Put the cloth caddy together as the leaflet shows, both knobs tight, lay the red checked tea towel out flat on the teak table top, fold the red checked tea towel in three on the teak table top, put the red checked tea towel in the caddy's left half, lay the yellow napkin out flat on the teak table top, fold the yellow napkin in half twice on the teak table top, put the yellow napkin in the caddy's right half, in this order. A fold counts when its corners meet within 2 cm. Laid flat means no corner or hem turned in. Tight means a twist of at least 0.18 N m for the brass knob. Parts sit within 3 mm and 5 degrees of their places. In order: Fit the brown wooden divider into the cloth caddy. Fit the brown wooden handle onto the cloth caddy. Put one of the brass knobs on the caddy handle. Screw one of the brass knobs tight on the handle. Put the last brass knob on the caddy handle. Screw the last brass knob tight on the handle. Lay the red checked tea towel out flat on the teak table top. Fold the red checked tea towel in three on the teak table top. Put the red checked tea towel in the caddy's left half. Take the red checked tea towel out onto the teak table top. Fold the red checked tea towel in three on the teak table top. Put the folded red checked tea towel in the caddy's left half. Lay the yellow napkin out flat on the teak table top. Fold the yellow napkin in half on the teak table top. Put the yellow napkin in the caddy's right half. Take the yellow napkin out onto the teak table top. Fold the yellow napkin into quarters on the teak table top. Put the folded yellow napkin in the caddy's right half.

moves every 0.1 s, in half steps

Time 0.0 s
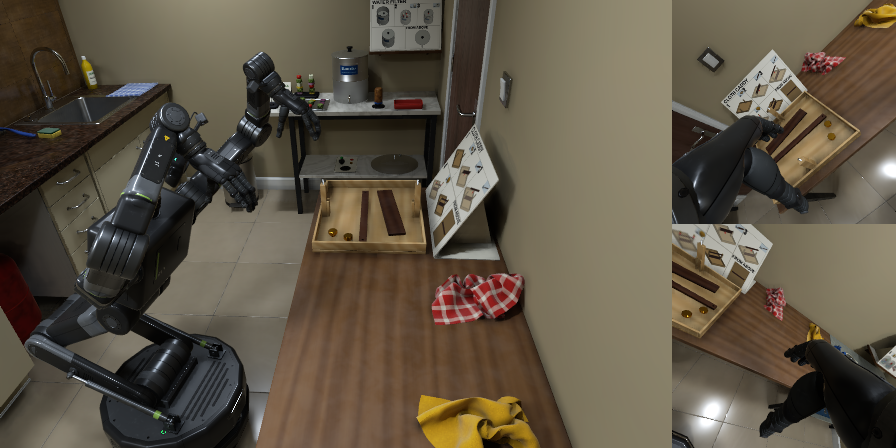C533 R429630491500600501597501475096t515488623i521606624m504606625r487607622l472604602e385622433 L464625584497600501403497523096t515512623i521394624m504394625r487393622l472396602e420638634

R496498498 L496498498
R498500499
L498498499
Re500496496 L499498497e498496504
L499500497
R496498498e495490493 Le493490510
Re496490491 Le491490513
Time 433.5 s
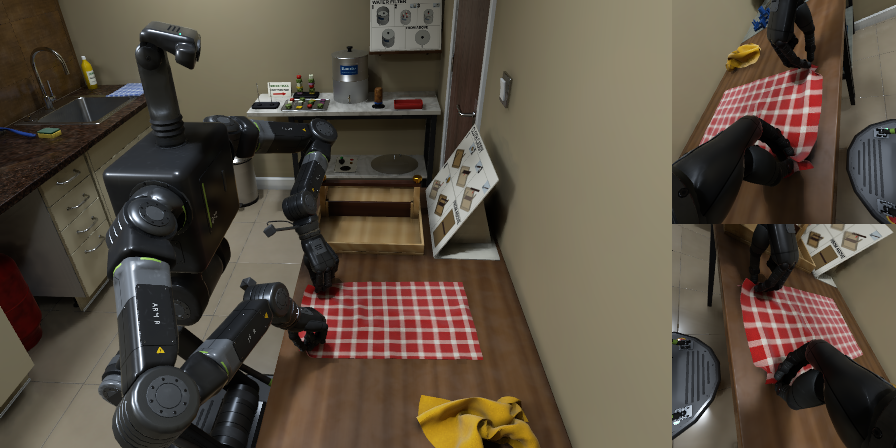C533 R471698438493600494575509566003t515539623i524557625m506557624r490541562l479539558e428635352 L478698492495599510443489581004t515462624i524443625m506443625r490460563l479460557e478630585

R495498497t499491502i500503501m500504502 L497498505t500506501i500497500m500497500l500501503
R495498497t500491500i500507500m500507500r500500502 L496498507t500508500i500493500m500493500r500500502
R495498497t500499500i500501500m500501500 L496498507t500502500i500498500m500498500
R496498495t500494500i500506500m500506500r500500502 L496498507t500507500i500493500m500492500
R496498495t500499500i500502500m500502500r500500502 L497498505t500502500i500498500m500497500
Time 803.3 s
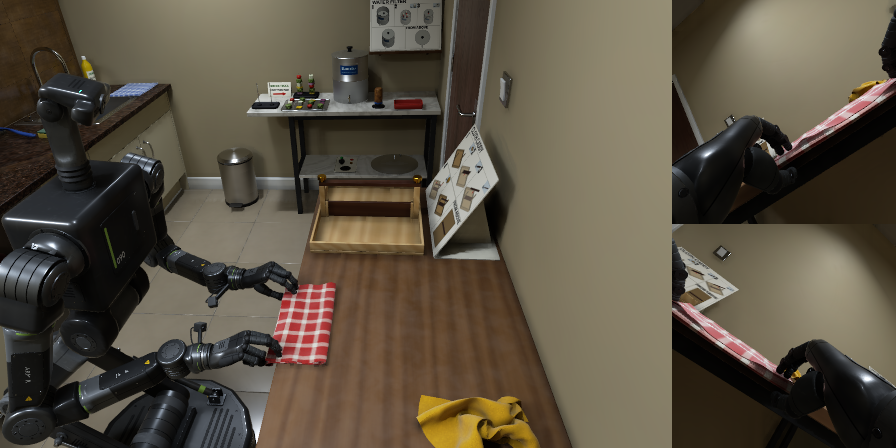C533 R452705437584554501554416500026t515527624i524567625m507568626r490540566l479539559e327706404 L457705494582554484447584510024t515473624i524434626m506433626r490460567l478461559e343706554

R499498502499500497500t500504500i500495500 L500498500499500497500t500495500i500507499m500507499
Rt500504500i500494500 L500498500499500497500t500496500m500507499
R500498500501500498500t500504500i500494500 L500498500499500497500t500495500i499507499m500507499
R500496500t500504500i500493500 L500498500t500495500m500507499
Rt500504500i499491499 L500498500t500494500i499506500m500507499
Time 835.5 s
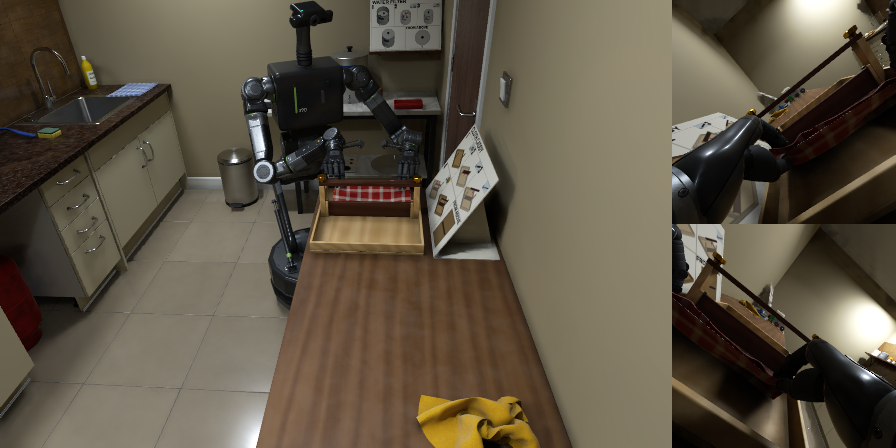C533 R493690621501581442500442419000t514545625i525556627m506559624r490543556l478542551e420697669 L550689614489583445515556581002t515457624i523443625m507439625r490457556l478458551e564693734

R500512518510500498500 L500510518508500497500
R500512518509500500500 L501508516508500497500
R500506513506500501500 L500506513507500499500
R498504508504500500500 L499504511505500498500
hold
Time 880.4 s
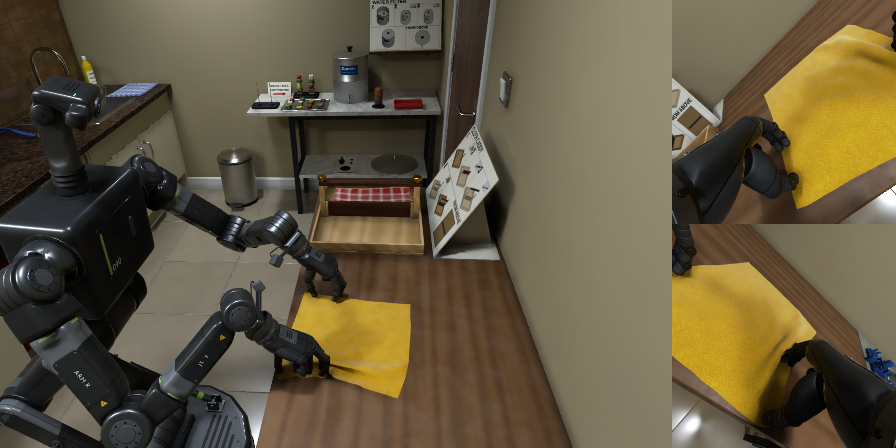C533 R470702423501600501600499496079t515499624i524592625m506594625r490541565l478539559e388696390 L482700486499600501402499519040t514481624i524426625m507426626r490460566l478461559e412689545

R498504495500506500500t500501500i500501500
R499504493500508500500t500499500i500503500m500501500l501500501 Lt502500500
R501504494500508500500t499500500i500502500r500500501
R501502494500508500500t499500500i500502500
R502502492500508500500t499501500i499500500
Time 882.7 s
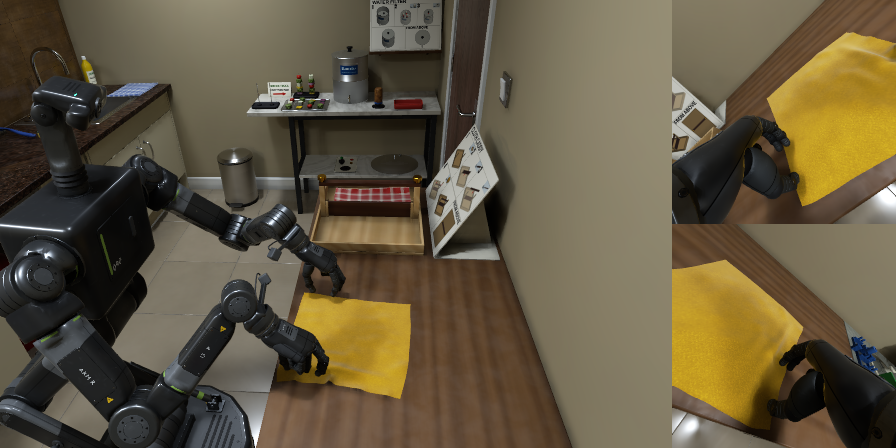C533 R471697421502600500598499482055t516514625i524585626m507585625r490540563l479539557e391695392 L482696485499600501402499519041t515481624i524425625m507425625r490460566l478461559e414687544

hold
Ri500502500r500500501l500500501
R498498499
R498496499t500501500i500499500m500499500 Lt500504500i500497500m500497500
R500492500500498500500i500498500 L500492500
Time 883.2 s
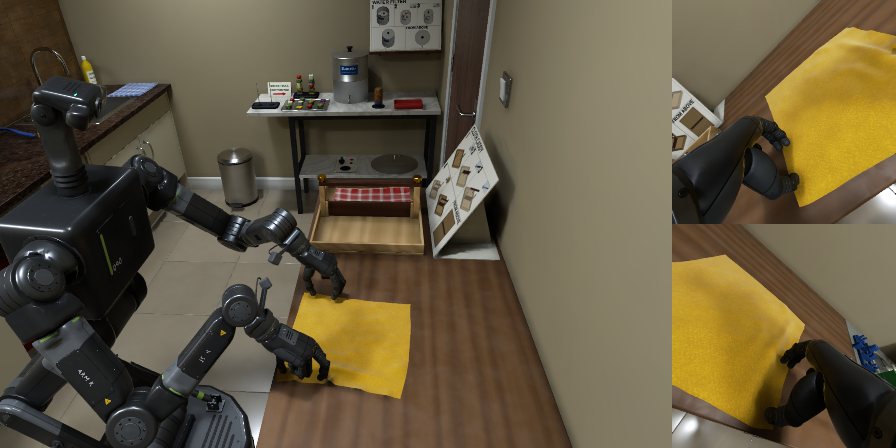C533 R471699420501600500598499482070t515505624i524590625m507589625r490540566l479539559e390696392 L482698486499600501402499519045t515483624i524423625m507423625r490460566l478461559e413688545

R502484501t500503500i500497500m500497500 L500484500
R504478502501496498500t500505500 L497476501
R504472505501494498500t500501500m500499500 L495470502499500497500
R507464504499494497500t500501500i500498500m500499500 L496466500
R507460504499494497500t500506500i500496500m500496500r500501499l500500499 L497464501
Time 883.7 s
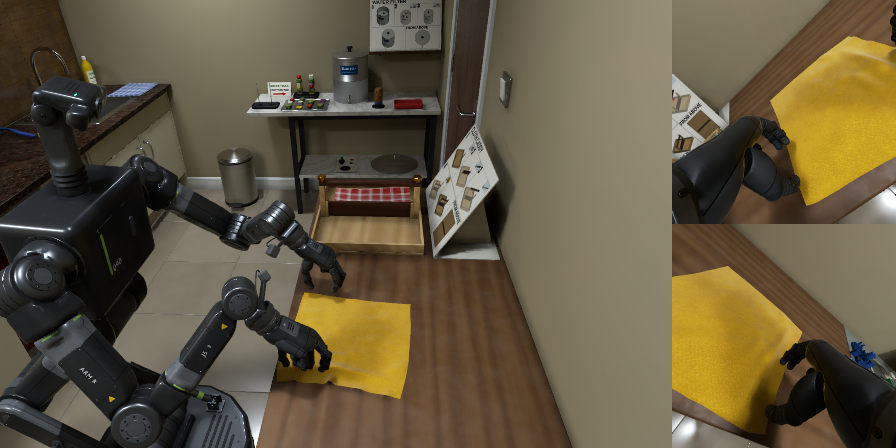C533 R472693421503600500599497486064t515508624i524586625m507587625r490540566l479539559e393693392 L482692486501600501402500519048t515485624i524422625m507422625r490460566l478461559e415687545

R508460502501494498500t500503500m500497500r500501500l500500501 L496462500
R510462503501494498500t500503500 L495460502
R510462503501494498500t500499500r500500501 L495460502499500497500
R507462504499492497500t500503500i500496500m500495500 L496462503
R507464504499494497500t500505500i500497500m500497500r500500499l501500499 L497464501
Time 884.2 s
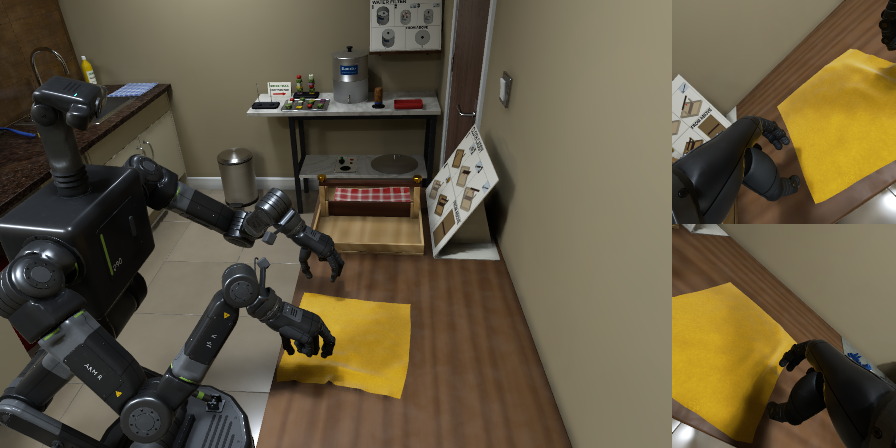C533 R475684422504600501600496492055t515512624i524582625m506582625r490541566l478539560e399689392 L481683486502600500402502519048t515485624i524422625m507422625r490460566l478461559e418683543

R504470505501494498500t499500500i500499500m500499500r500499500 L496468500
R504476502t499500500i500499500m499500500 L496476498
R502482501500496500500t500505500i500496500m500496500r499500500 L496484498
R500490500t500502500i500497500m500497500l500500501 L498492499
Rt500505500i500497500l500499500
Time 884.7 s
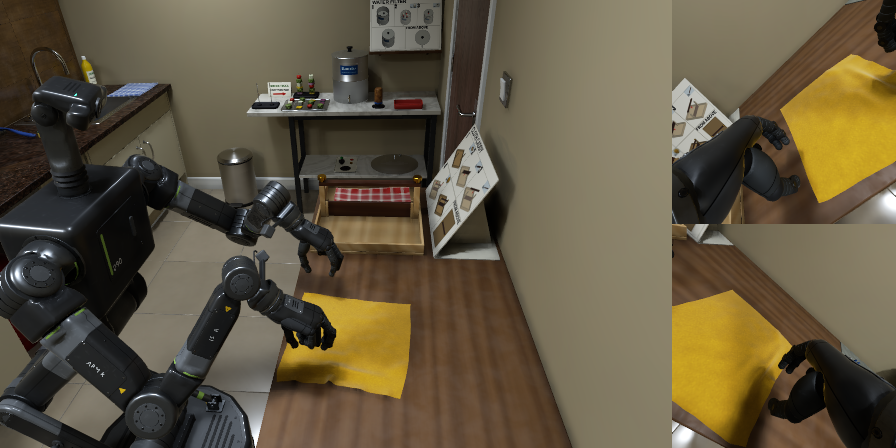C533 R476680422505600501600495495047t515516625i524578625m506579625r490540566l479539559e402687392 L481679486502600501402502519048t515485624i524422625m507422625r490460566l478461559e421681542

Rt500499500i500501500
Ri500501500r501500500 L497498501499500497500
Ri500501500
hold
Rl500501500
R493498501 L496500500501500503500
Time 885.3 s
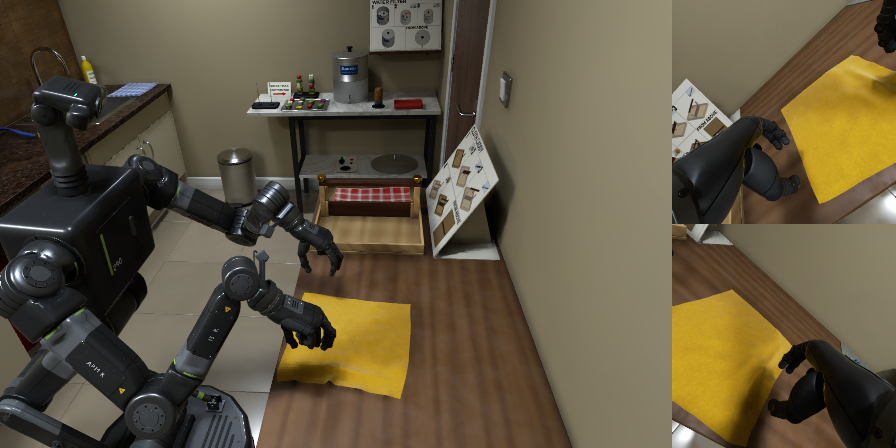C533 R476680422505600501600495495048t515516625i524578625m506579625r491540566l479539559e402687392 L481679486503600500402503519048t515485624i524422625m507422625r490460566l478461559e420682543

R487500500 L492502498
R478504502499502502500 L486504497501502503500
R473506504500502504500 L479508496501502503500
R468510506 L476512499502502505500
R464514504502500505500 L473516500502502505500
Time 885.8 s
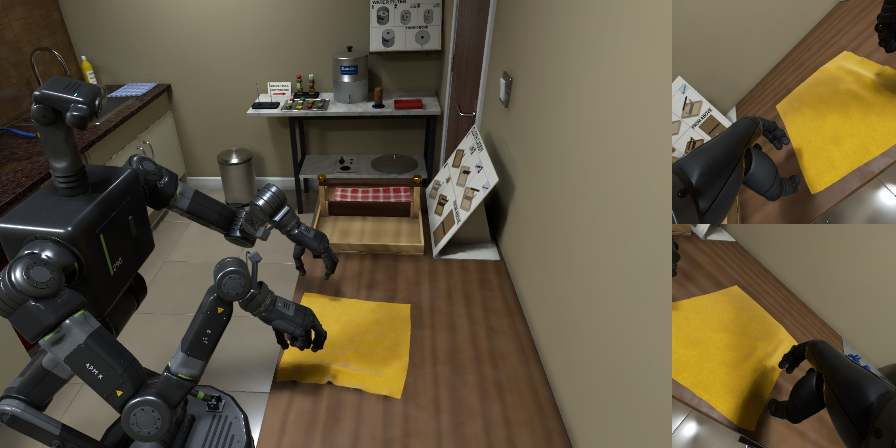C533 R470682423503600501600497494048t515516625i524578625m506579625r491540566l479539559e400689392 L477681485499600501402499520048t515485624i524422625m507422625r490460566l478461559e419683542

R462516503501500507500 L474518498502502505500
R465516502501502507500 L477518497502504505500
R469518504499502506500 L479518496501504507500
R473520504499500506500 L481518497501502507500
R475520505499500506500 L483518498502502505500
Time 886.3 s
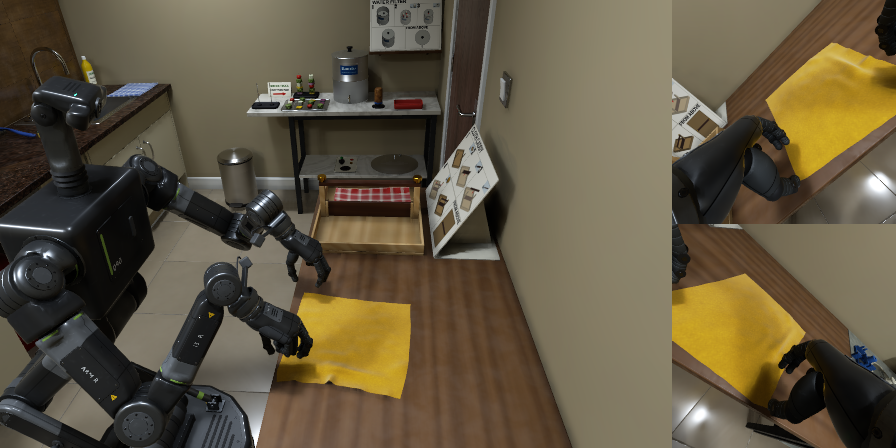C533 R462687424497600501600503493048t515516625i524578625m506579625r491540566l479539559e395692392 L471687485494600502403493522048t515485624i524422625m507422625r490460566l478461559e417685543

R476520503502500505500 L485518499502502505500
R478522502502502505500 L487520500502502505500
R483524502501502507500 L488522501502502505500
R487524502 L491522500502504505500
R492522503499500506500 L494522499501504507500
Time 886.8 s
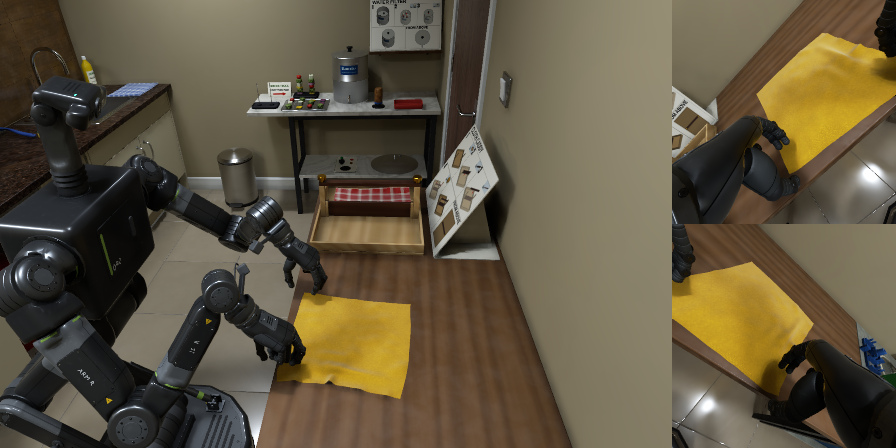C533 R458693424492600502599508492048t515516625i524578625m506579625r491540566l479539559e391695392 L469692484489599504404488525048t515485624i524422625m507422625r490460566l478461559e414687543

R495522502500500504500 L496522500502502505500
R497524501500500504500 L496522500
R497526501 L497522501
R499524502 L497522501
R497520501 L497518501
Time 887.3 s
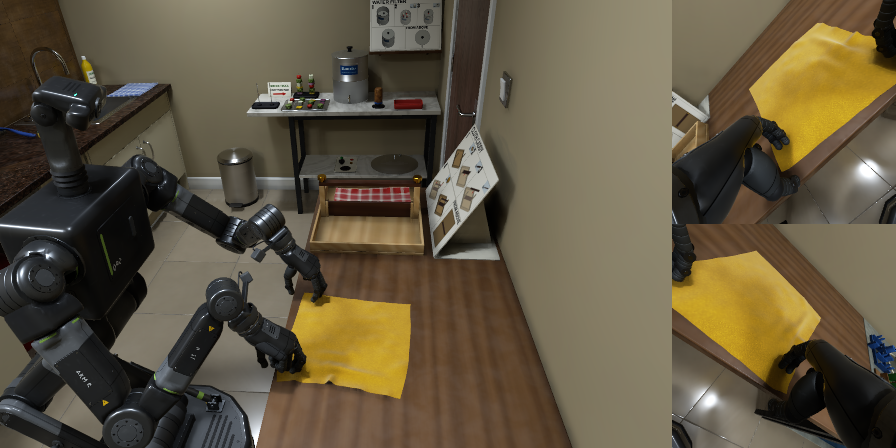C533 R458699425490599501599511492048t515516625i524578625m506579625r491540566l479539559e388697392 L468698484487599505404486525048t515485624i524422625m507422625r490460566l478461559e412689544

R498516499 L497514501
R498508499 L499508502
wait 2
L498500499
hold
L498502499
R497502501
R495502502 L493502501
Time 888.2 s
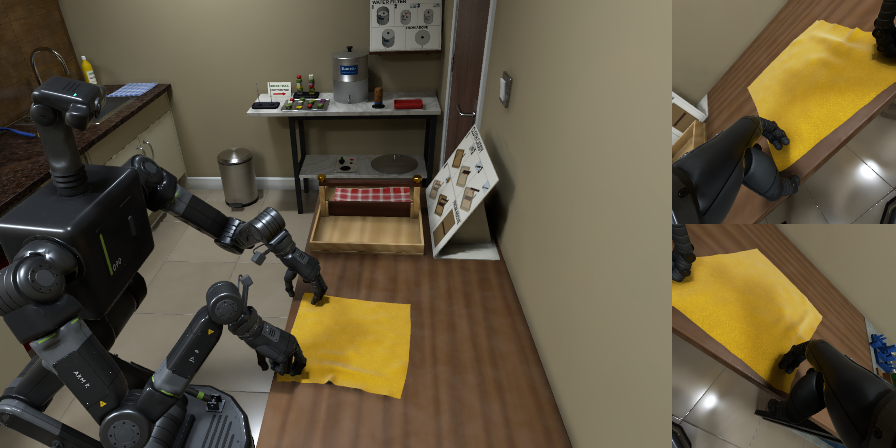C533 R458701425490600502599510492048t515516625i524578625m506578625r491540566l479539559e386698392 L468700484488599504404487525048t515485624i523422625m507422625r490460566l478461559e411690545

R493500501m500500501 L487502502499498502500m499499500
R488500501502498501500 L483502502
R488500501502496501500 L481502501501496503500
R487502502499496502500 L480502503
R487502502499496502500 L481502501502498501500
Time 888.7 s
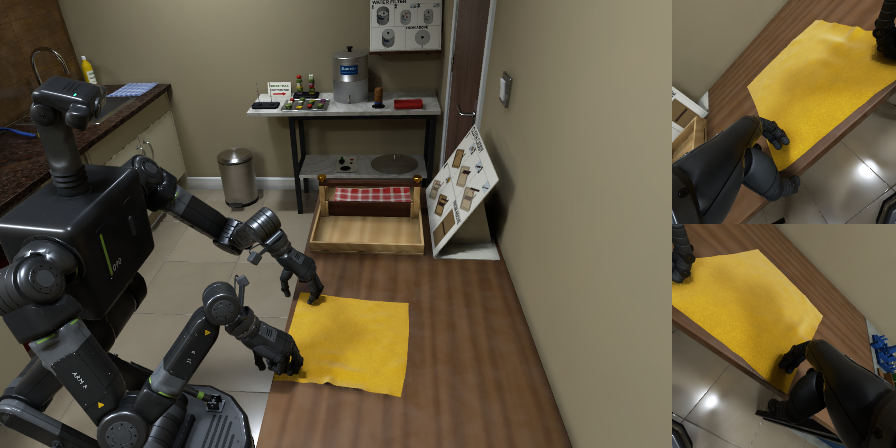C533 R456701425490600502599510494048t515516625i524579625m506578625r491540566l479539559e385698391 L465700485487599504404487523049t515485624i523422625m506421625r490460566l478461559e409691545

R486502502 L480502503502498501500i501500501m500500501
R487502500 L480502503
R488502501499498502500 L480502503501496503500
R488502501499496502500 L480502503m501501500
R488502501 L481504501i500501500
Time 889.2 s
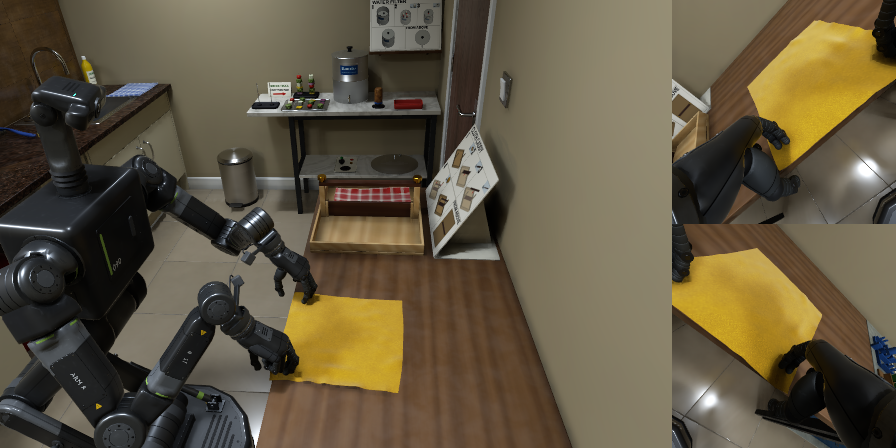C533 R453701425490600501599510496048t515516625i524579625m506578626r491540566l479539559e383699391 L461700486487599504403487521050t515485624i524421626m506421626r490460566l478461559e407692546

R487502500502496501500 L481504501500498500500
R487502500 L480504503499496502500
R487502500 L482504504501496503500
R490502502499498502500 Li499501499
Rm500500499 Lm499501499
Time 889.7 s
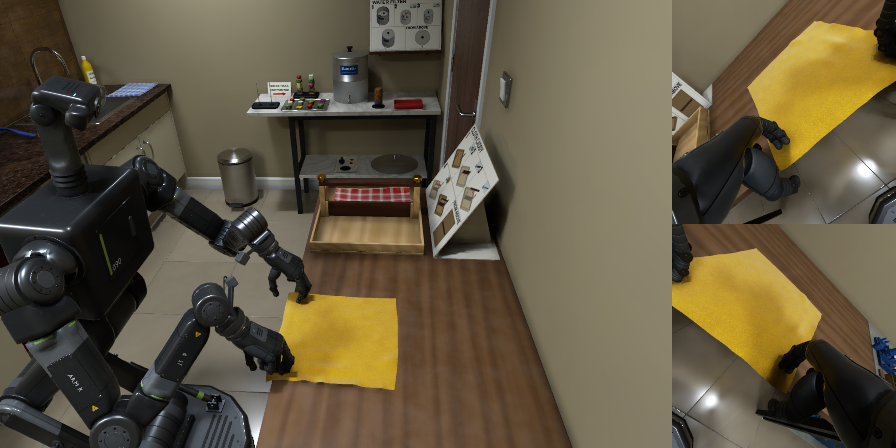C533 R451701425491600501600509498048t515516625i524579625m506578625r491540566l479539559e382699390 L458700486488599503403487519049t515485624i524421626m507421626r490460566l478461559e406694546

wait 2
L497502501
Rm500500501
R497502501501500498500t500499500 L496504500500500496500m500499501
R494504499501500489500 L493506501498500487500
R491506500500498482500m500501500 L490508502496500482500i500500501
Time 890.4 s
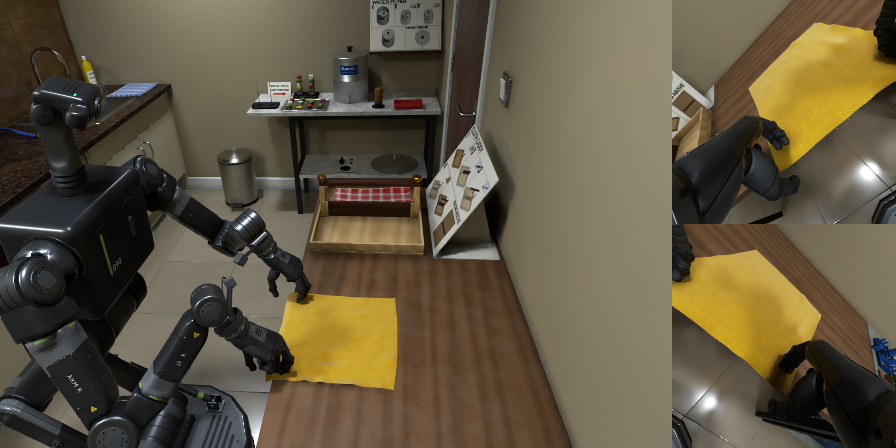C533 R451701425493600501600507499048t515515625i523578625m506578625r491540566l479539559e380700389 L457700486491600503402491519048t515485624i523422625m506422625r490460566l478461559e404694548

R491508500499498479500 L490510502495500479500e470508532
R491508500500500478500i500501500m500501500 L490510502496500478500i501499500m501498500
R491508500500500478500 L490512502496502478500i501499500
R491510500499500477500m500501501 L491512500496502478500
R494510499500500473500 L493512501495500475500
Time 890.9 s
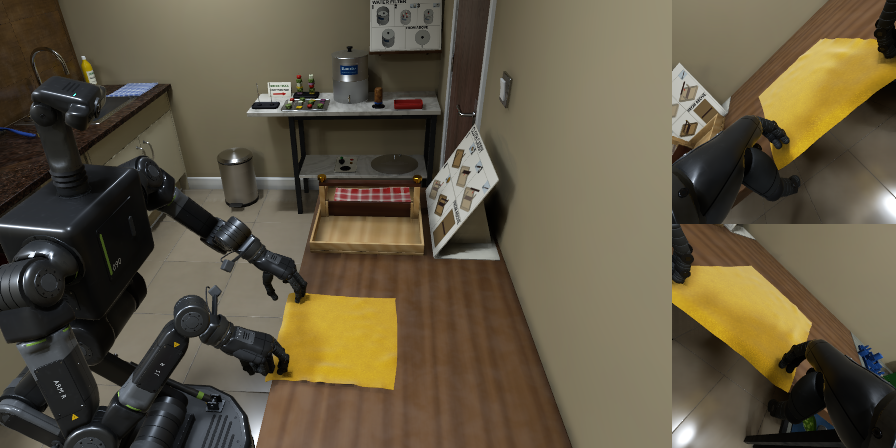C533 R450702425513599501599487499050t515515625i524579625m506580625r491540566l479539559e368703386 L456702487511599499402511519050t515485624i524420625m507420625r490460566l478461559e396696555

R496512500500500470500e434506479 L494514499494500472500m500500501
R498512499500500470500 L496514500494500472500i500501500
R498512499500500470500 L496512498492500471500
R498512499501500469500 L498514499492500471500
R497512501501500469500 L498514499494500472500
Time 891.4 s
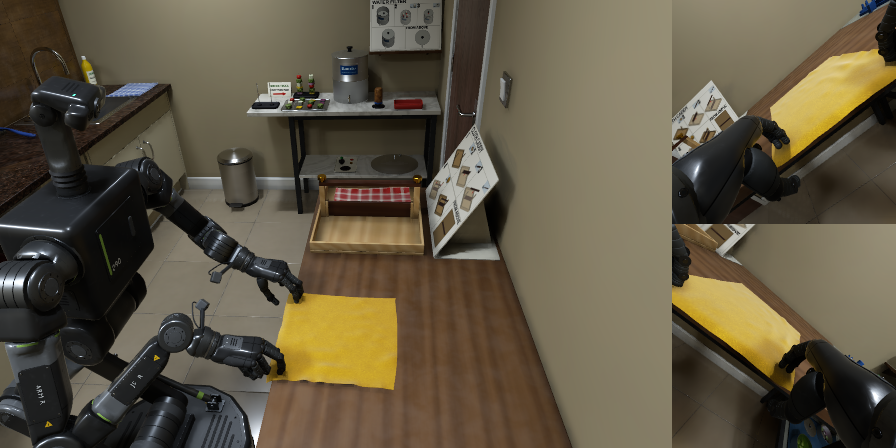C533 R450704425538593501593462499050t515515625i524579625m506580626r491540566l479539559e352704382 L456704486535593493408536517050t515485624i524421626m507420625r490460566l478461559e384699561

R497512501500500470500m500499500 L498514499494500472500
R497512501500500470500 L498514499492500471500
R498512499501500469500 L498514499493500469500
R500512500501500469500 L497514501493500469500i499500500m499501500
R500512500500500470500 L497514501495502470500e457500509
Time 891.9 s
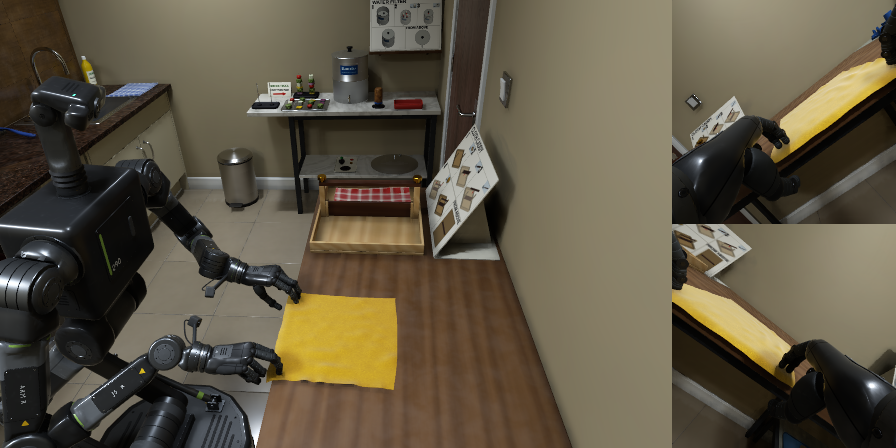C533 R450706425560580501580440499050t515515625i524579625m506580626r491540566l479539559e336704385 L456706486558581489421559515051t515485624i524420626m506419626r490460566l478461559e371700564

R499512502500500470500 L500514500494502472500m499502500
R499510502501500469500 L500514500492500471500m500502500
R502508501501500476500t500501500 L500510500494500477500m500501500
Rt500506499i500497500m500497499 L503504499498500490500t500494500i500503500m500504499r500500499
R507498499500500500500t500502500i500498500m500497500 L506498497t500498501i500502500m500503500r500501500
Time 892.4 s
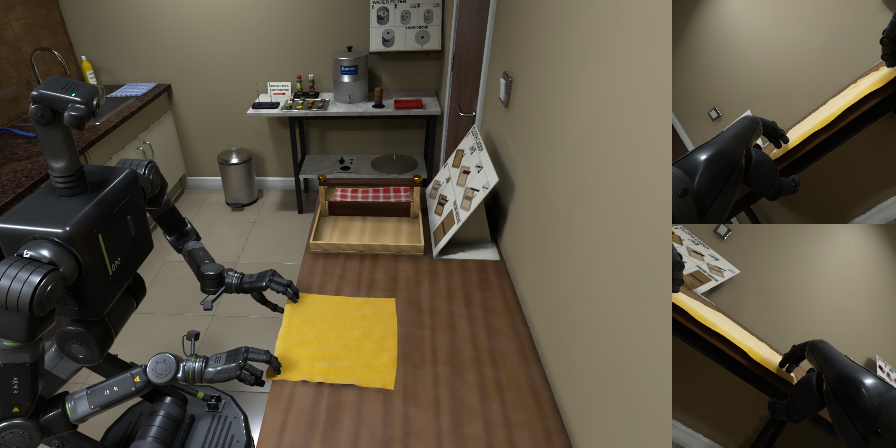C533 R450708426576566501566424499048t515516624i524579625m506579625r491540566l479539559e325705398 L456707486573567486434574513050t515484624i523420626m506419626r490460566l478461559e363701564

R507494499500500504500t500505500i500495500m500495500 L508494497500500504500t500496501i500505500m500506500r500501500
R507492499499500506500i500495500m500495500 L507494499502500505500t500496500i500505500r500500501
R507492499t500504500i500495500m500495500 L507494499502500505500t500495500i500505500m500506500r500499500
R507492499500500504500t500504500i500495500m500495500 L505494498t500495500i500506500m500506500
R506492501500500504500t500504500i500495500m500495500 L505494498500500504500t500496500i500506500m500506500
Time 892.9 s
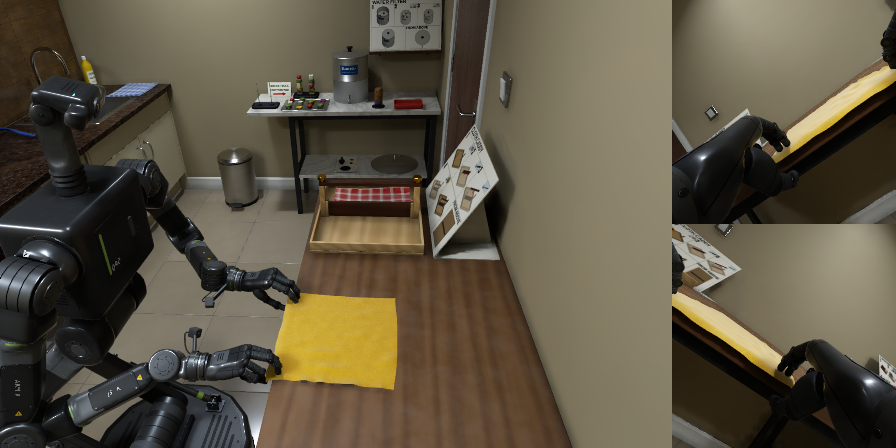C533 R451706425573568501568427499036t515522624i524572625m506573625r491540566l479539559e328705393 L457706486570570486432572513037t515478625i523426626m506426626r490460566l478460559e366701564

R504492500500500504500t500504500i500495500m500495500 L505494498t500495500i500506500m500506500
Rt500504500i500495500m500495500 Li500506499m500507499
Rt500501500i500499500m500499500 Lt500496499i500503499m500503499
Rt500506499i500497500m500497499r500500499 Lt500491498i500506499m500506498r500500498l500500498
Rt500502500i500499500m500498500r499500500 Lt500499499i500501500m500502499r500501500l500501500
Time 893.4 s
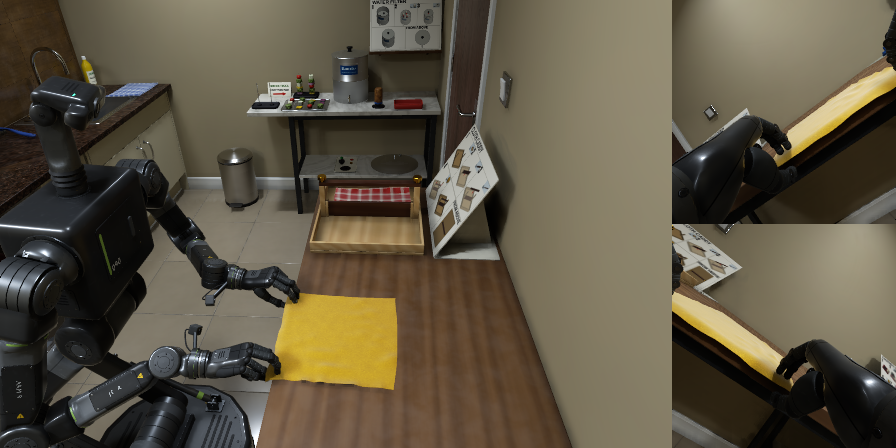C533 R452705426572570501570428499026t515527624i524567625m506567625r491540566l479539559e330705392 L457705486570570486431571513024t516471624i524432625m506431625r490460566l478460559e367701564

Rt500503499i500498499m500498499 Lt500496499i500503500m500504499r500500499l501500500
Rt500507499i500495499m500495499r500500498l500500498 Lt499504501i500502500m500502500r500500501l501500501
Rt500499500i500499500m500499500r500500501l500500501 Lt500499500
Rr500500501 Lt500495499i499504499m500504499r500500498l500500499
Rt500497501 L503502499501500503500t500502501i500501500m500501500r500500501l500500501
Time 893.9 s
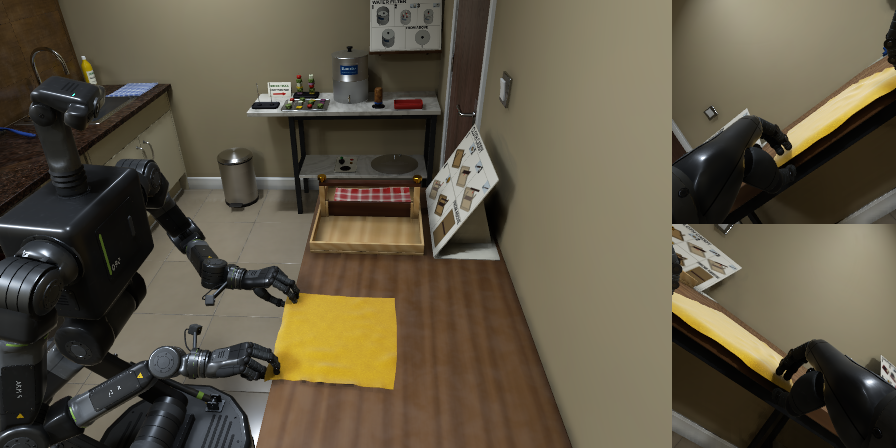C533 R452705426572569501569428500021t515530624i524565625m506566625r490540566l478539559e330705392 L457705486570570486431571513021t515469623i524433626m506432626r490460565l479461559e367701564

R503500499500500504500t500504499i500498499m500497499r500500499l500500499 L502500501502500505500t500498500i500504499m500503499r499500500l500501500
R504498500t500501500i500498500m500498500r501500500l501500500 L504500502503500508500t500502501i500503500m500503500r500500501l500500501
R504498500499500506500t500502500i500499500r500501500 L504498502503500508500i500502500m500502500
R504498500501500507500t500505499i499497500m500497499r500500499l500500499 L504498502501500507500t500495499i499504499m500504499r500500499l500500499
R504498500501500507500t500502501i500496500m500495500r499500500l500499500 L505498503501500507500t500498501i500505500m500505500r500500501l500500501
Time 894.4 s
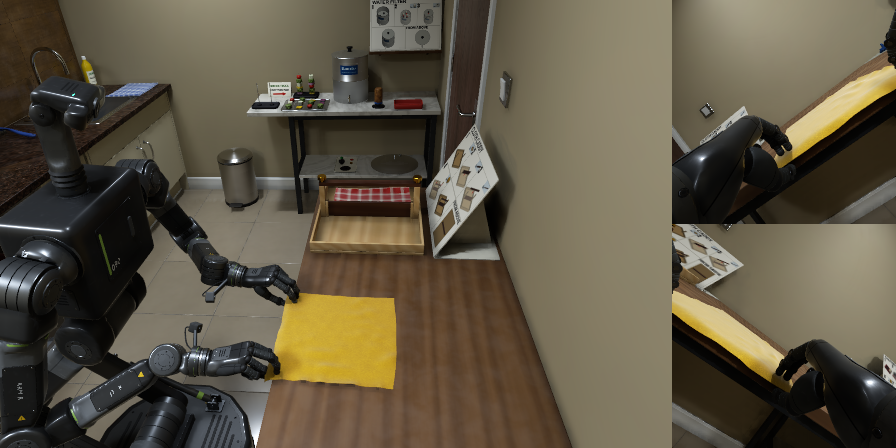C533 R452704426569572501572431500018t515532624i524564625m506565625r490541566l479539559e332705389 L457704486566574487427567514019t515468624i524434626m506433626r490460566l479461559e369700564

R503498499501500503500t500502501i500496500 L505498503501500503500t500498501i500506500m500506500l500500501
R498500499499500493500t500497501i501500500m500499500r500500501l500500501e488498505 L501500503500498496500t500500501i500505500r500500501l500500501
R496502500500500487500t500507498i499496499m500495498r500500499l500501499 L499504502497498489500t500497499m500503499
R496502500501500485500t501514496i499492498m500492497r500500497l501500497 L497506501496500487500t501490497i499506498m500506497r500500498l501500498
R496502500499500484500t501517494i498490497m499491496l501500497 L495506502497500485500t501485495i498509497m500508496r500500497l501500497
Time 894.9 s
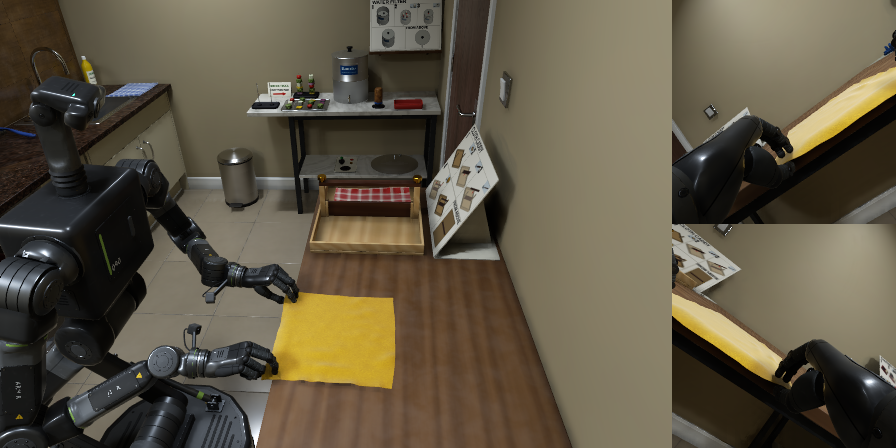C533 R451704425574568501568426499006t515539623i523559625m506560624r490540565l479539558e329705392 L458704486570570486431571512010t515463624i524439626m506438625r490460566l479461560e366701564

R496504500499500484500i499493498r500500497l501501497 L495506502497500485500m500508497r500500497
R497504501499500484500t501507497i499495498m500495498r500500497l501501497 L496506500497500485500t501491497i499508498m499507498r500500497l501500497
R497504501500500487500 L496506500498500486500t501493497i499507498r500500497
R497504501501500489500m500496499r500500497l500500498 L496506500498500490500i499507498r500500497l501500498
R498502499i499495499r500501497l500500498 L497504501498500495500t501492497m500506498r500500497l500500498
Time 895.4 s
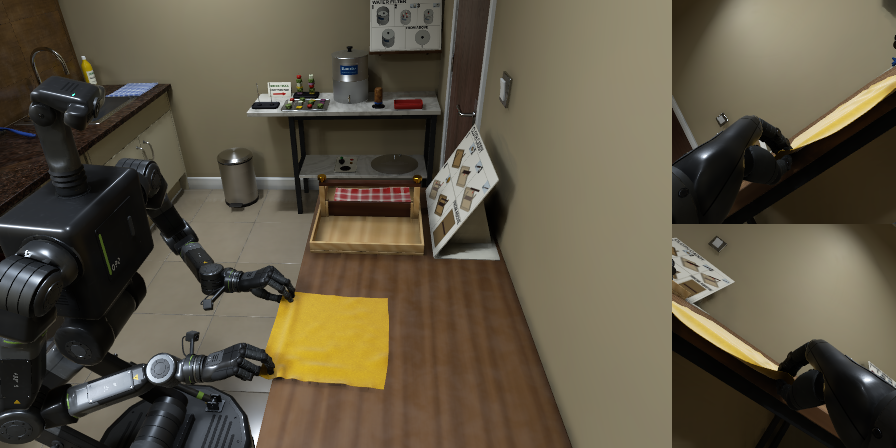C533 R450704426581558501558419499000t516545621i523556624m506556623r490540560l479540554e321705406 L456703486578561485440580511000t516454621i523442625m506442624r490460561l479461555e361701563

Rl500500498 Lr500500497l500500498
R503498499m500496499r500501498l500501498 L503502499i499507497l500500498
R503496499t501507497i499494498m500495498r500501498 L503502499r500499498l500499498
Rl500501499 Lm500506498r500499498
Rr500501499l500501499
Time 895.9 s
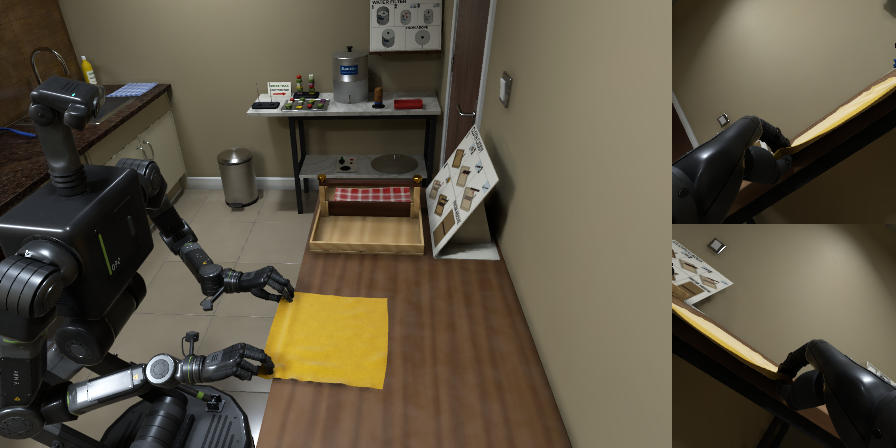C533 R450704426582557502557418499000t516544621i523556624m506556623r490541557l478541552e321705407 L456703487579560484441580510000t516454621i524442625m506442624r490460558l479460552e360701563

Rr500501499 Lr499499499l500499499
hold
Rr499501499 Lr500499499l500499499
Lr500498499l500499499
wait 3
R503502499
R505502498
R506502497
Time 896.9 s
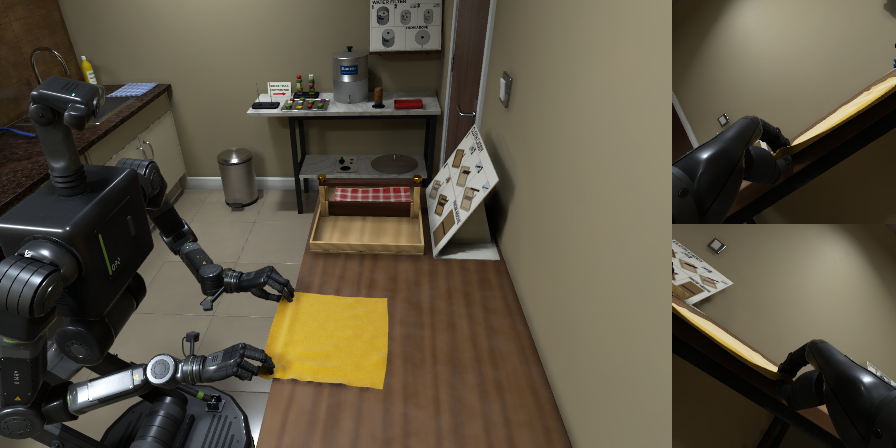C533 R450704426582557502557418499000t516544621i523556624m506555623r490543556l478542551e321705407 L456703487579560484441580510000t516454621i524443625m506443624r490457556l478458551e360701563

R504502497
hold
hold
hold
R503496499499500502500 L503496499501500503500
R503490499500500504500 L504492497502500505500
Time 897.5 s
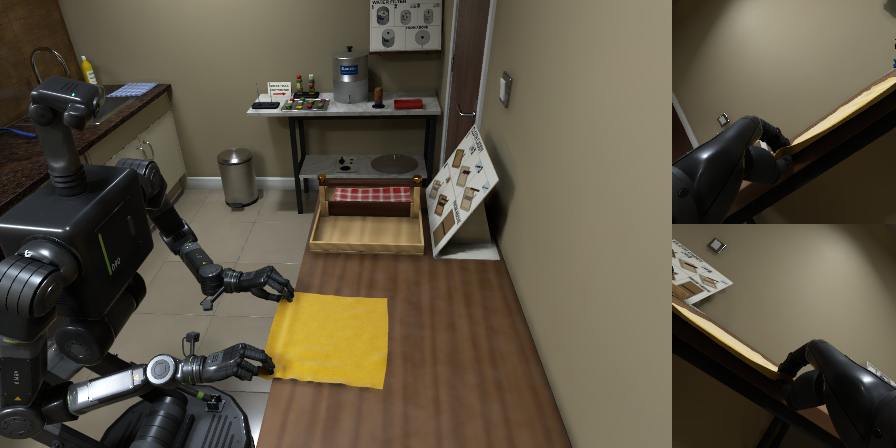C533 R450704426582557501557418499000t516544621i523556624m506556623r490543556l478542551e322705406 L456703487578560484441580510000t516454621i524443625m506443624r490457556l478458551e361701563

R505480498499500506500 L504482497503500508500
R504474500499500511500 L504474497503500508500t501492497
R505468498500500513500e544496424 L504468500503500511500i498508498
R507468499501500516500 L509468500504500513500
R512470499501500516500 L513468498503500515500m499505498
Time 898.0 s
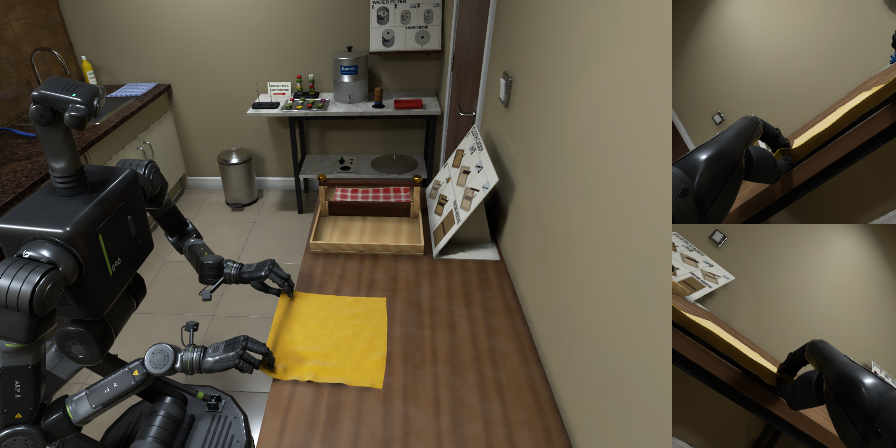C533 R451698425576565501565424499000t516545621i523556624m506555623r490543556l478542551e330705391 L457698486573567486434574512000t515454622i523443625m506444624r490457556l478458551e365701564

R514470498499500515500 L515470497503500515500t501491496i499508497
R517470498500500518500 L517468498502500517500
R516470499500500518500 L518470500502500517500
R517472498500500518500e568492473 L519470499504500518500e557490494
R519472499500500518500 L520472497504500518500
